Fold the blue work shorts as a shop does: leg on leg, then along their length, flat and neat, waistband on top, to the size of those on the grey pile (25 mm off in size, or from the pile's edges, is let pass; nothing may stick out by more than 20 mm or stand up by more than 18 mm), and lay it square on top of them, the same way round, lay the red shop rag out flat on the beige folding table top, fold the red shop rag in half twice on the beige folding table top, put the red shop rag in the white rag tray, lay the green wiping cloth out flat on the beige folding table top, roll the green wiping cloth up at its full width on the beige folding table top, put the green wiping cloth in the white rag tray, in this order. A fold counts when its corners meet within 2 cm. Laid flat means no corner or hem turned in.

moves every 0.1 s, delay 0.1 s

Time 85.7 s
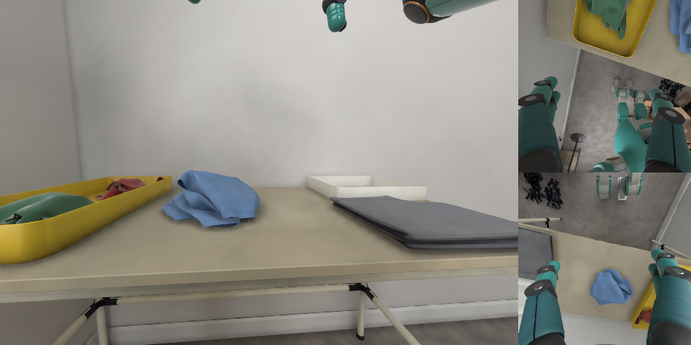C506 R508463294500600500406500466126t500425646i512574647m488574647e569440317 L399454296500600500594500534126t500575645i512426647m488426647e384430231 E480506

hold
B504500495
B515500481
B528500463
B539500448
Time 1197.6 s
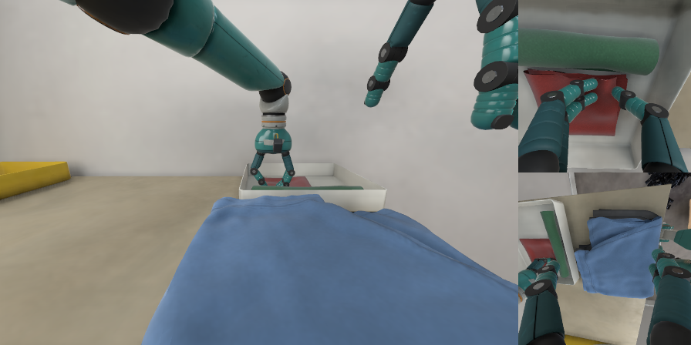C514 R538494293500598518500518402126t500425646i512574647m488574646e611451279 L509539361500600505400500500019t500519645i512482646m488482647e468467297 E500514

hold
Li500504499m500504499
Lt500497500i500503500
Lt500499500
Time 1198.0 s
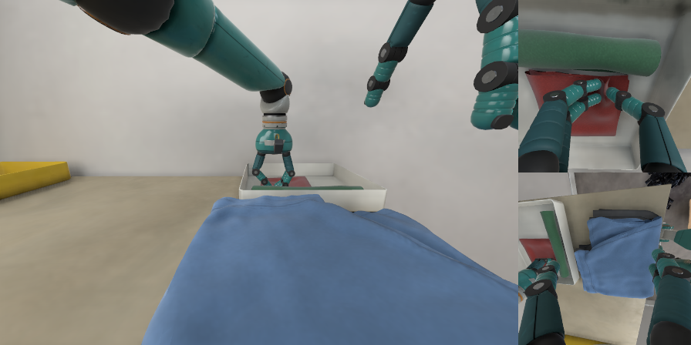C514 R538494293500598518500518402126t500425646i512574647m488574646e611451279 L509539361500600505400500500005t500510643i512488644m488488645e468467297 E500514

Lt500501501i500500501m500500501
Lt500502501i500499501
Lt500501501i500500501
Lt500496499i500504499m500504499
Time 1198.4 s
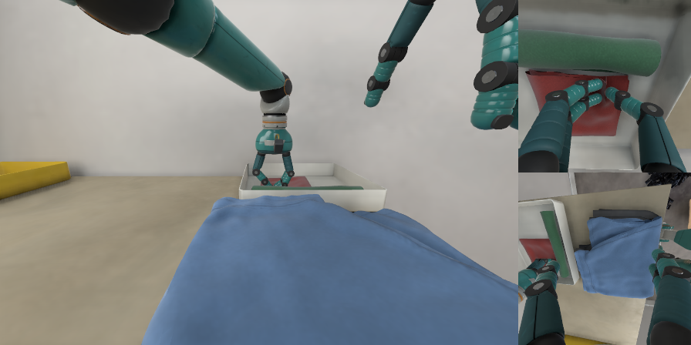C514 R538494293500598518500518402126t500425646i512574647m488574646e611451279 L509539361500600505400500500004t500510643i512489645m488489645e468467297 E500514

Lt500491497i500507498m500507498
Lm500508497
Lt500493497i500506498
Lt500494497m500506498
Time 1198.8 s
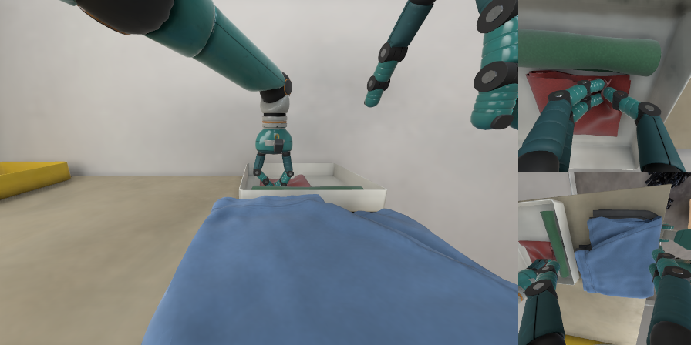C514 R538494293500598518500518402126t500425646i512574647m488574646e611451279 L509539361500600505400500500000t500506643i512492644m488492645e468467297 E500514

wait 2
L500499501i500505498
L500497501t500493497
L501495500
L501494500
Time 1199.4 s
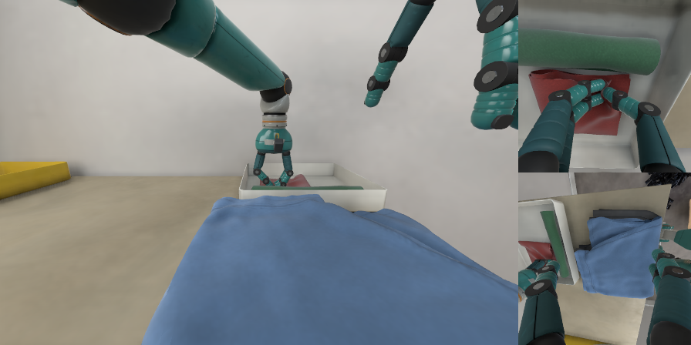C514 R538494293500598518500518402126t500425646i512574647m488574646e611451279 L509538361500600505400500500000t500506643i512493644m488493645e469467297 E500514

L502493500i500506498m500506498
L502491500501500500500
L503490500502500500500
L503489500502500500500
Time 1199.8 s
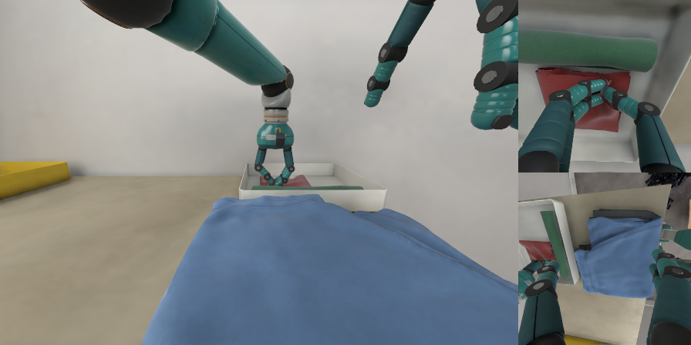C514 R538494293500598518500518402126t500425646i512574647m488574646e611451279 L510535361500600506400500500000t500506643i512493645m488493645e468465297 E500514

L504488501503500500500m500507497
L505486502503500500500e502486498
L506486502503500500500
L507485502503500500500
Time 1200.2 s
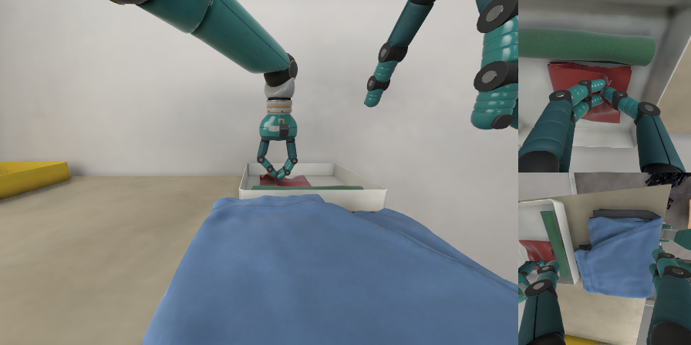C514 R538494293500598518500518402126t500425646i512574647m488574646e611451279 L512530362500600510400500500000t500506643i512493645m488493645e468459296 E500514

L505487502502500500500
L504491501501500500500
L503495500501500500500
L501498500
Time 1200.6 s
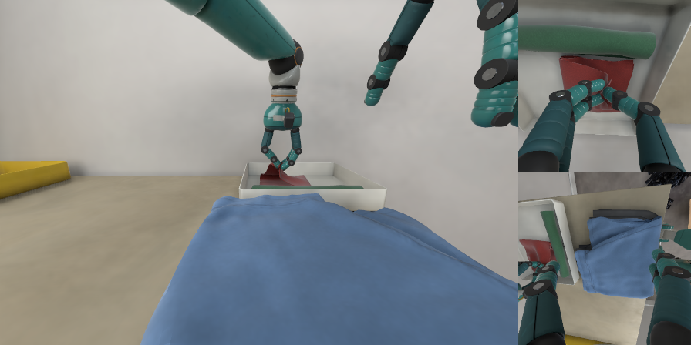C514 R538494293500598518500518402126t500425646i512574647m488574646e611451279 L514524363500599513400500500000t500506643i512493645m488493645e469456296 E500514

hold
hold
hold
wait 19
L502494502501500500500
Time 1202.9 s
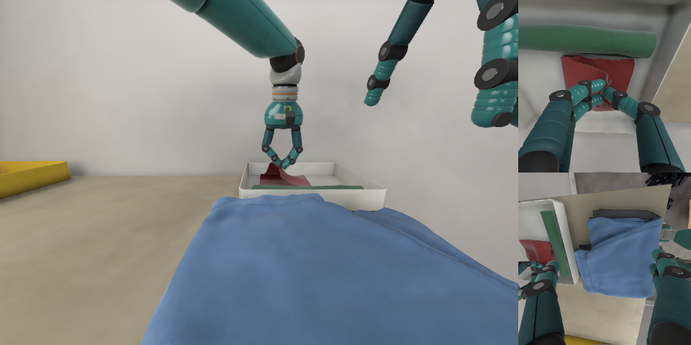C514 R538494293500598518500518402126t500425646i512574647m488574646e611451279 L514523363500599514400500500000t500506643i512493645m488493645e469456296 E500514

L504487504502500500500
L507481506504500500500
L508478507505500500500
L507475507505500500500
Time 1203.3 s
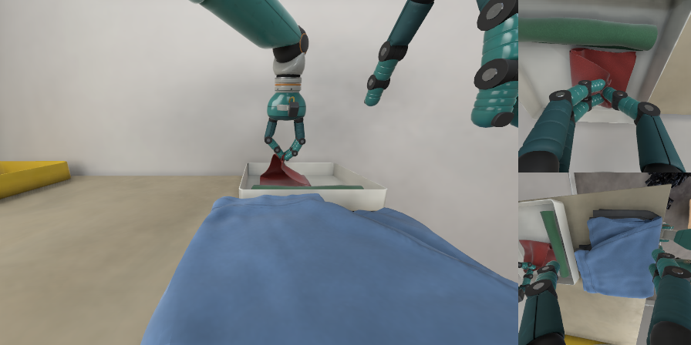C514 R538494293500598518500518402126t500425646i512574647m488574646e611451279 L516517365500598518400500500000t500506643i512493645m488493645e471455295 E500514

L506475506504500500500
L505475505504500500500
L505476504505500500500
L504474503506500500500
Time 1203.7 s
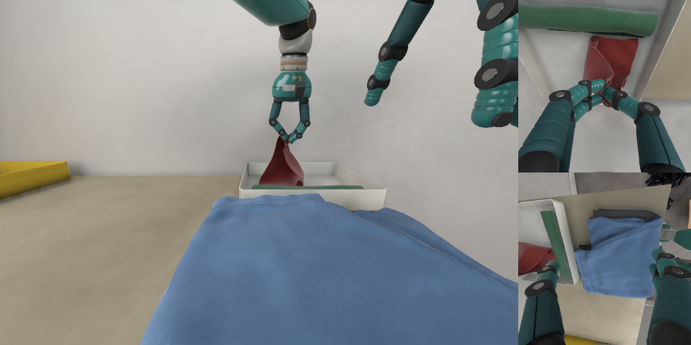C514 R538494293500598518500518402126t500425646i512574647m488574646e611451279 L519506367500597525400500500000t500506643i512493645m488493645e475452292 E500514

L503474503506500500500
L502473503507500500500e497478496
L502474502507500500500
L501473501507500500500
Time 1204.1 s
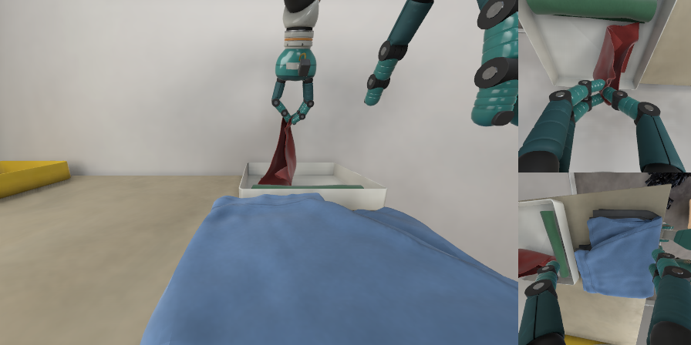C514 R538494293500598518500518402126t500425646i512574647m488574646e611451279 L520494369500594534400500500000t500506643i512493645m488493645e474444291 E500514

L501473502507500500500
L501474502507500500500
L501475501507500500500
L500473500507500500500
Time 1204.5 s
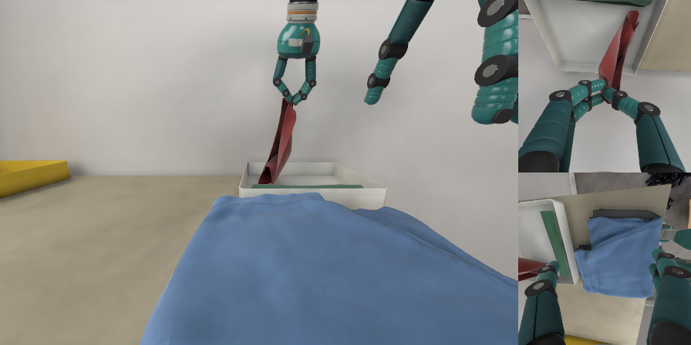C514 R539488300500598518501518402126t500425646i512574647m488574646e612445287 L521476377499590544400500499000t500506643i512493645m488493645e472429295 E500514

L500473499507500500500e496479491
L499474500507500500500
L498474499506500500500
L496475498506500500500
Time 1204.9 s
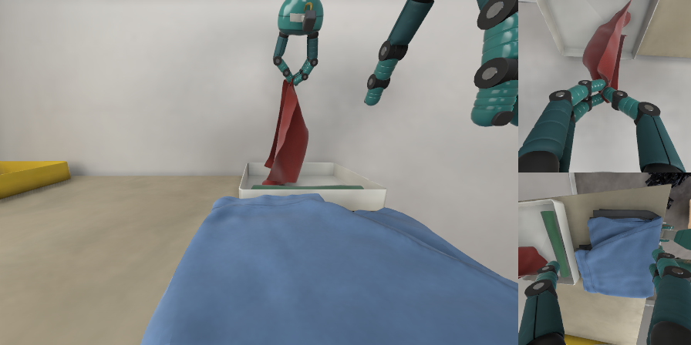C514 R538494293500598518500518402126t500425646i512574647m488574646e611451279 L521471370500585553400500500000t500506643i512493645m488493645e469427285 E500514

L495475497506500500500
L496480497505500500500
L497485498504500500500
L498492499
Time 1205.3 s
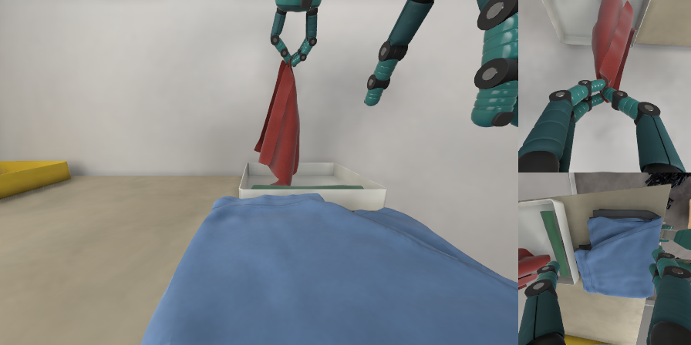C514 R538494293500598518500518402126t500425646i512574647m488574646e611451279 L519461369500580560400500500000t500506643i512493645m488493645e466420282 E500514

L499497500501500500500
hold
hold
hold
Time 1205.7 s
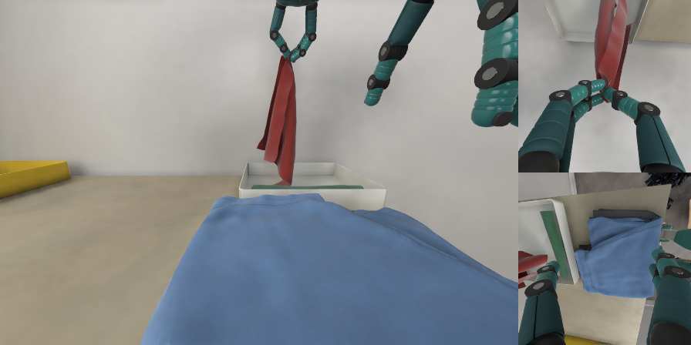C514 R538494293500598518500518402126t500425646i512574647m488574646e611451279 L519459369500579562400500500000t500506643i512493645m488493645e465418281 E500514

R500499500 L500499500
R500492500e501492497 L500492498e498494500
R500483499501501500500e501481494 L500481497501500500500e499485497
R499476499e501474492 L499471498502500500500e502479494
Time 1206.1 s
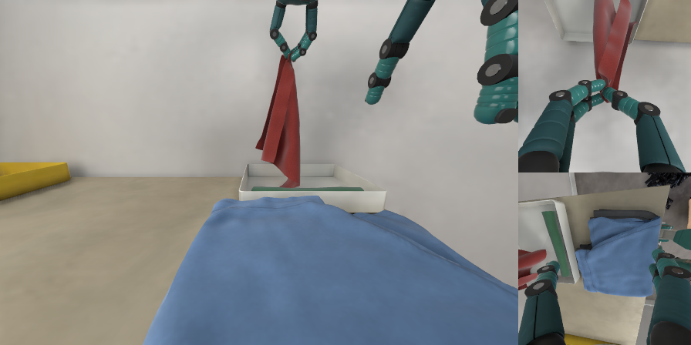C514 R538492293500598518500518402126t500425646i512574647m488574646e611451278 L518457368500579562400500500000t500506643i512493645m488493645e464418281 E500514

R499472499501500500500e500472491 L500470498e505481494
R500472499e500471489 L500471499e506481493
R500476499e501472488 L500475499500500500500e508483492
R500479500e501474488 L500480500e509487492
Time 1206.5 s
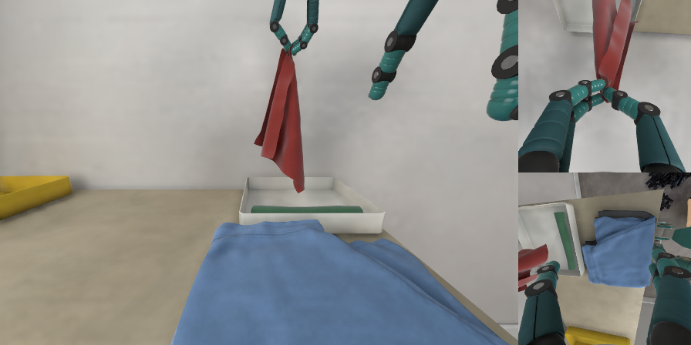C515 R538493295500598520499520402126t500425646i512574647m488574646e610451276 L519457370501578563400500501000t500506643i512493645m488493645e466422281 E500514

R500482501e500475487 L500484501e511492493
R500488501e500477485 L501491502e515499493
R500498501498500500500 L500503504499500500500
R501505501 L500510504498500500500
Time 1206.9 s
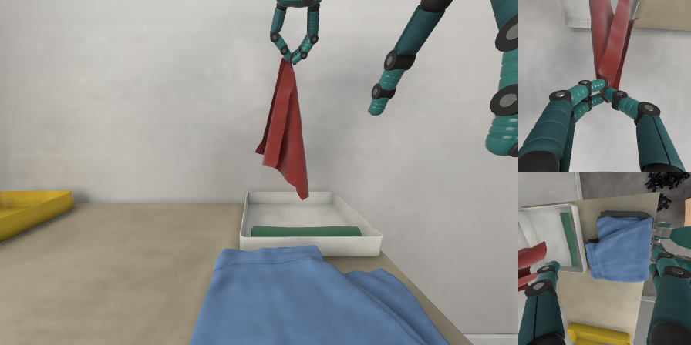C514 R539496293500598520500520402126t500425646i512574647m488574646e611450270 L519460368500578563400500499000t500506643i512493645m488493645e472429275 E500514

hold
L501493501
hold
hold
